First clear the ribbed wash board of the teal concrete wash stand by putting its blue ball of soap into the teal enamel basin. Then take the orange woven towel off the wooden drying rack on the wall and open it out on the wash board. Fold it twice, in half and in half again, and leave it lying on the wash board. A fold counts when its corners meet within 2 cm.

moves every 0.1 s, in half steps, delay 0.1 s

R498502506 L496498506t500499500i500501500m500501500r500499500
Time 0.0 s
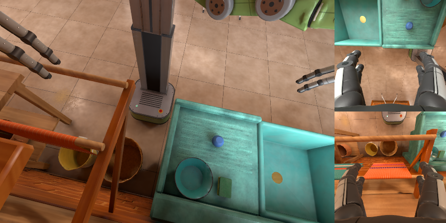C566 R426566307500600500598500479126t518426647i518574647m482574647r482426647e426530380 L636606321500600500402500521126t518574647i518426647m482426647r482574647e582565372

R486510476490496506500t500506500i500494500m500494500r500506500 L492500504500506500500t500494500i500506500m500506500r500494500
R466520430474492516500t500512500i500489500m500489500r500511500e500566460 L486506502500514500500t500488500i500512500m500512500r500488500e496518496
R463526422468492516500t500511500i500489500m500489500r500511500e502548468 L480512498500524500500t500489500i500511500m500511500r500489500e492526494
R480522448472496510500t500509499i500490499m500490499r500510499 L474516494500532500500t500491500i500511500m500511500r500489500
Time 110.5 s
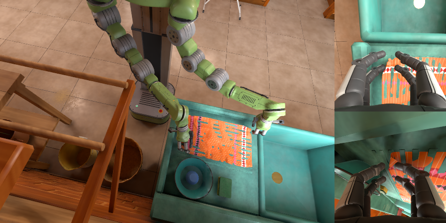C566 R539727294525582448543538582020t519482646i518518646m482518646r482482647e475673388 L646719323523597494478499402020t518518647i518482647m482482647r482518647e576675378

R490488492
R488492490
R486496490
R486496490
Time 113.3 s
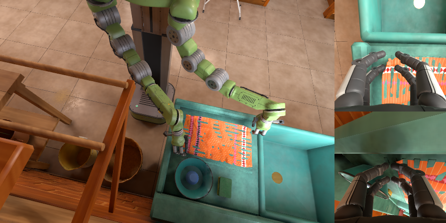C566 R533726289525582448543538582005t519489646i518510646m482510646r482490646e472673385 L646719323523597494478499402020t518518647i518482647m482482647r482518647e576675378

R514456560508494498500r500499500
R521462580514490498500
R525472594518488498500
R527482602522486498500
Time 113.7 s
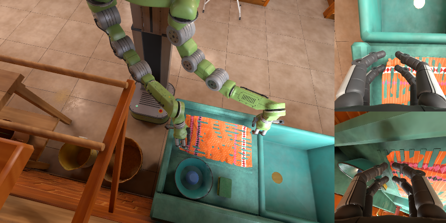C566 R536718300528584454540533585007t519488646i518511647m482511647r482488647e472678390 L646719323523597494478499402020t518518647i518482647m482482647r482518647e576675378

R527492608524486498500
R525496606526486498500
R525500606526486500500
R525502604526486500500
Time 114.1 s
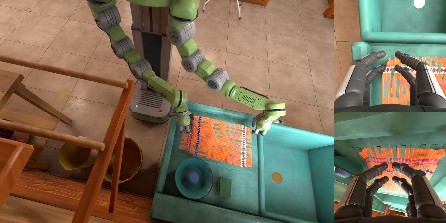C566 R542716321533590470532519593007t519488646i518512647m482511647r482488647e472682396 L646719323523597494478499402020t518518647i518482647m482482647r482518647e576675378

R523504596522486502500
R519508580518488504500
R512508558514492504500
R506508536510496502500
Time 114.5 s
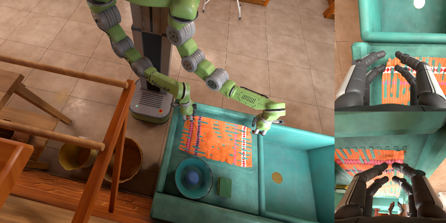C566 R547717341534593487523505597007t519488646i518512647m482511647r482488647e474683401 L646719323523597494478499402020t518518647i518482647m482482647r482518647e576675378

R502504518
R500500508
hold
hold
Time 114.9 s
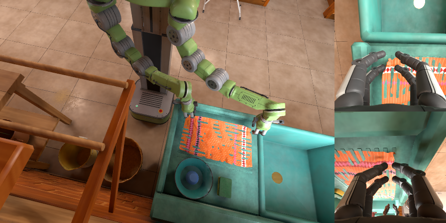C566 R548718345533594491522501598007t519488646i518512647m482511647r482488647e474684402 L646719323523597494478499402020t518518647i518482647m482482647r482518647e576675378

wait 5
R500502502502500500500t500495500i500506500m500506500r500494500 L498502504
R500508504504498500500t500494500 L498510504
R500514504506498500500i500505500m500505500 L498520504
R500520504508498500500 L498528504502500500500
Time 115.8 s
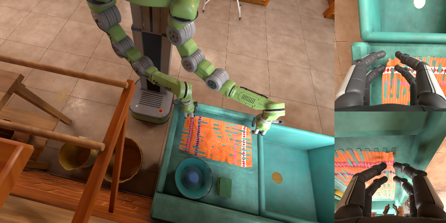C566 R548719345533594493521500598015t519484646i518515647m482515647r482484647e474683402 L646720323523597494478499402020t518518647i518482647m482482647r482518647e576675378

R500526504508500498500 L496532506
R500530506506500498500i500501500m500501500 L496530504
R498528504 L498524504500500498500
R498524502 L498512504
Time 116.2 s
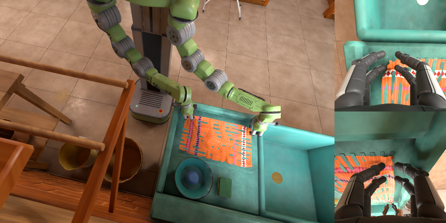C566 R549725346534594498521494598019t519482646i518518647m482518647r482482647e474684401 L646727323523597495478500402020t518518647i518482647m482482647r482518647e575678379

R496518502 L498506504
R498510504 L498500502500500500500
R498504502
hold
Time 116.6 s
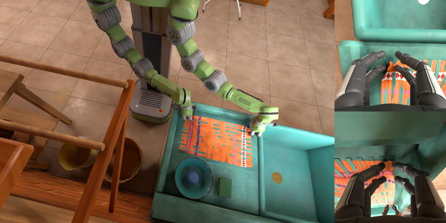C566 R548729346534594499521494598020t519482646i518518647m482518647r482482647e474686401 L646729323524597495478501402020t518518647i518482647m482482647r482518647e575680379

hold
hold
Rt500502500i500498500m500497500r500503500 L498500504t500497500i500503500m500502500r500498500
Rt500504500i500495500m500495500r500506500 Lt500494500i500506500m500505500r500495500
Rt500504500i500495500m500495500 L498500504i500506500m500505500
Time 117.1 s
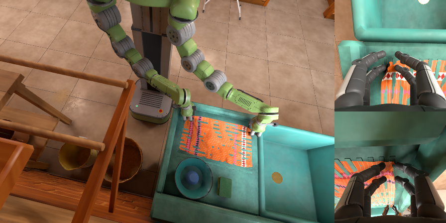C566 R548729346534594498521494598018t519483646i518517647m482517647r482484647e474686401 L646729323524597496478501402017t518516647i518483647m482483647r482518647e575680379

Rt500504500i500495500m500494500r500506500 Lt500494500i500506500m500505500r500495500
Rt500504500i500495500m500494500r500506500 L498498502t500494500i500506500m500505500r500495500
Rt500504500i500495500m500494500r500506500 Lt500494500i500506500m500505500r500495500
Rt500504501i500495500m500494500r500506500 Lt500494500i500507499m500505500r500495500
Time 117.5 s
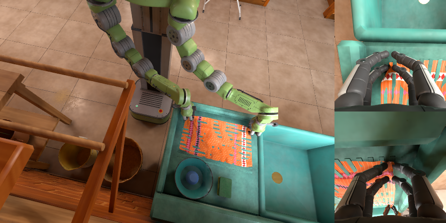C566 R548729346534594498521494598006t519489646i518511647m482510647r482491647e474686401 L646730323524597496478501402002t518508647i518491647m482489647r482512647e575680379

Rt500504501i500495500m500494500r500506500 Lt500494500i500507499m500505500r500495500
Rt500505500i500494500m500494499r500506499 Lt500494499i500507499m500505500r500495500
Rt500506500i500494500m500493499r500506499 Li500507499m500506500r500495500
Rt500507499i500493499 Lm500507499r500493499
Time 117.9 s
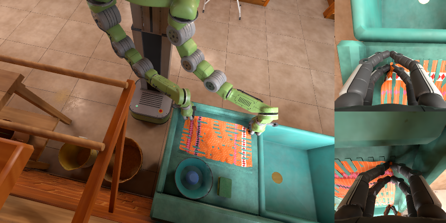C566 R548729346534594498521494598000t519493648i518507648m482507648r482494648e474686401 L646730323524597495478501402000t518505648i518493649m482493648r482508648e575680379

Rt500504498i500495498m500494498r500506498 Lr500492499
Rt500509496i500488495m500487494r500514494 Lt500493497i500511495m500509496r500491496
Rt500513493i500481491m500481490r500520490 Lt500488495i500517492m500515493r500485493
Rt500516492i500479489m500478488r500523488 Lt500484492i500523488m500522488r500479488
Lr500479489
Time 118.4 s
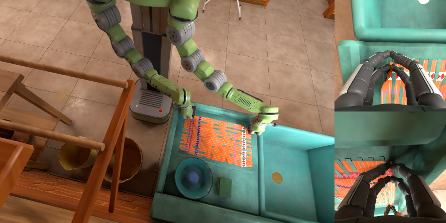C566 R548729346534594498521494598000t518494648i518505648m482506648r482495649e474686401 L646729323524597495478501402000t518505648i518494649m482493649r482508649e575680379

hold
Rt500514493
hold
hold
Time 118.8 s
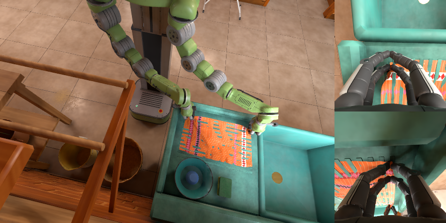C566 R548729346534594499521494598000t519495647i518505648m482505648r482495648e474686401 L646729323524597495478501402000t518504648i518494649m482493648r482508648e575680379

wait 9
Rt500513495i500481491m500481491r500520490
Rt500509496i500486494m500486494r500515493
Rt500508497i500488495m500487495r500513494
Rm500487494
hold
Rt500508496i500487494r500514494
Rm500486494
Rt500509496i500486494m500486493r500515493
Rm500485493
Ri500486493
hold
Ri500485493
Rt500510496m500484493r500516492
R498492504t500510495m500484492 L498492502
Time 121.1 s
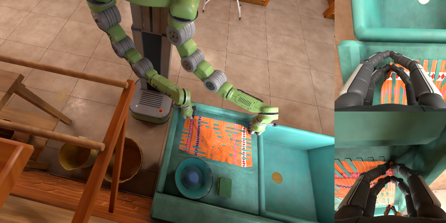C566 R548729346534594498521494598000t519495647i518506648m482506648r482495649e474686401 L646729323524597495478501402000t518504648i518494649m482493648r482508648e575680379

R498482504i500484492m500483492r500517492 L498480504
R500462504t500508496i500488494m500487494r500513494 L498460504
R500442506498500500500 L500442508
R500428510494500500500 L500430510498500500500
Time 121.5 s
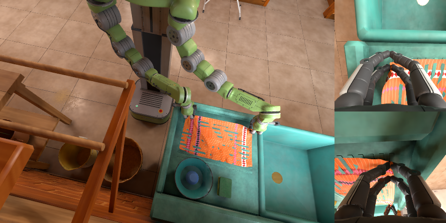C566 R549724346534594498521494598000t519495647i518506648m482506648r482495649e474685401 L646724324524597495478501402000t518504648i518494649m482493648r482508648e575678379

R500424510492500500500t500508497 L500422510
R498424496490502500500i500487494r500514493 L498422498494500500500
R492428478486502502500r500513494 L494426478492500498500
R486440452484504502500i500487495 L488440454490502496500
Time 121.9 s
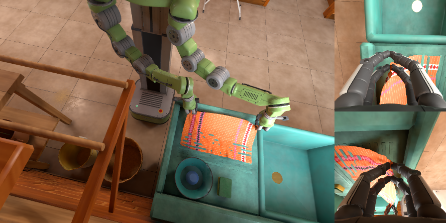C566 R548709346534594492522501598000t519495647i518506648m482506648r482495649e475680401 L646709324524597492478497402000t518504648i518494649m482493648r482508648e576672379

R484452432482504502500 L482452434488502496500
R481466420482506502500 L479466422484502496500
R479480416482508502500t500509496i500486493m500485493r500515493 L479478418484502494500
R479496414482510502500t500510495i500484492m500484492r500517492 L479494418482502494500
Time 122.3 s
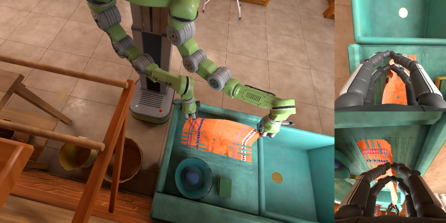C566 R545700331532593480525513596000t519495648i518506649m482506648r482495649e476673397 L643701309527595483477490403000t518504648i518494649m482493648r482508648e576666373

R479510416484508502500t500511495i500482491m500482491r500518491 L477508420482502494500
R479524420486508502500t500512494i500481490m500480490r500520490 L479522422482502492500
R481532424486508500500t500513493i500479489m500479489r500522489 L479532424482502492500
R484542434488506498500t500514493i500478488m500478488r500522488 L482542434482502492500
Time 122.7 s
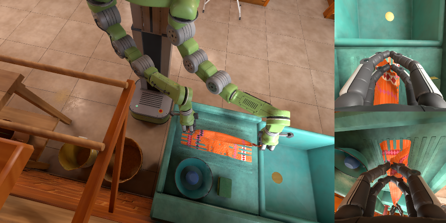C566 R541703313528591469530523593000t519496647i518506648m482506648r482495649e476669390 L639703291530591473475480405000t518504648i518494649m482493648r482508648e573666368

R486548444488506498500 L484548446484500494500
R488552458488504498500 L488552460486500494500
R492552470490504498500 L490550470488502494500
R492544482492502498500 L492544482490502494500
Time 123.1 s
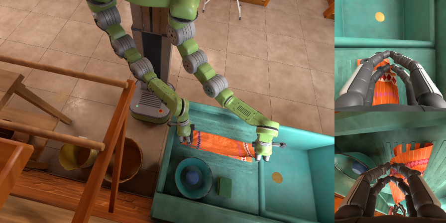C566 R539713301528588461533529590000t519496647i518507648m482506648r482495648e475669387 L636713280534587464474472408000t518504648i518494649m482493648r482508648e570670365

R494530490494502498500 L494530490
R496516496t500512494i500480490m500480490r500520490 L496514496
Rt500508496i500485493m500485493r500515493
Rt500507497i500487494m500487494r500513494
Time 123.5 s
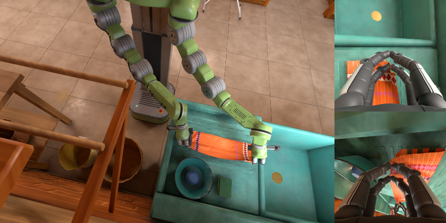C566 R538719298528587458534531589000t519496647i518507649m482506648r482495648e474671386 L636719277535585461473469409000t518504648i518494649m482493648r482508648e569673365

hold
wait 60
R498488510502500502500 L500486510
R500476518 L502474518502500502500
R504458534504498502500 L504456534504500504500
